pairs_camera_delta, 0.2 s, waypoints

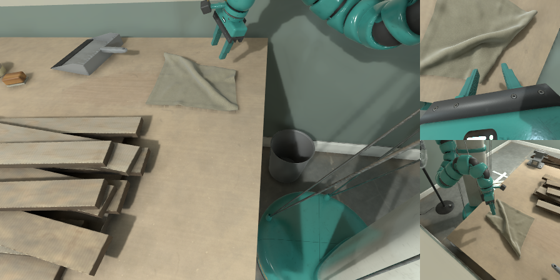R 29 -298 725, -29 43 86, -41 -86 29, 50. Camera 1318, -9 -61 -79

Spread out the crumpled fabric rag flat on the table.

position x=+2 y=+2 z=+4 rotation rx=-1.2 ry=+3.7 rz=+7.6 grip=-4
